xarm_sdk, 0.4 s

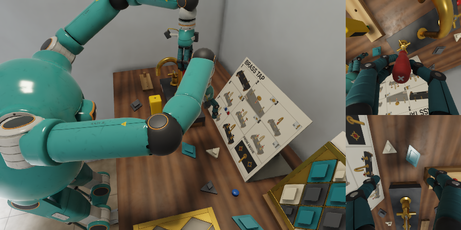R 557 -78 151, 0 0 -100, -100 -1 0, 104, tips 0 -61 146, 12 60 147, -12 60 147. L 551 90 280, 0 0 -100, 54 84 0, 17, tips 0 17 145, 12 -19 146, -12 -15 145. Base. Camera 342 -656 692, 15 74 -65, 98 -21 -2
right.set_servo_cartesian([557.0, -78.4, 150.7, 180.0, 0.0, -89.4])
right.set_gripper_position(699)
right.move_thumb(0.0, -60.6, 145.9)
right.move_index(11.5, 60.2, 146.6)
right.move_middle(-11.5, 60.0, 146.9)
left.set_servo_cartesian([550.7, 89.9, 280.3, 179.8, 0.0, 147.5])
left.set_gripper_position(115)
left.move_thumb(0.0, 17.2, 144.8)
left.move_index(11.5, -18.6, 146.4)
left.move_middle(-11.5, -15.4, 145.4)
base.move(0.0, 0.0, 0.0)

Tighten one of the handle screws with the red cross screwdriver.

right.set_servo_cartesian([556.9, -78.3, 150.7, 180.0, 0.0, -89.4])
right.move_thumb(0.0, -60.8, 145.9)
right.move_index(11.5, 59.8, 146.2)
right.move_middle(-11.5, 60.2, 146.1)
left.set_servo_cartesian([551.4, 90.4, 274.5, 179.8, 0.1, 147.5])
left.set_gripper_position(15)
left.move_thumb(0.0, -7.8, 132.9)
left.move_index(11.5, 6.4, 135.4)
left.move_middle(-11.5, 0.6, 139.2)
base.move(0.0, -0.1, 0.0)
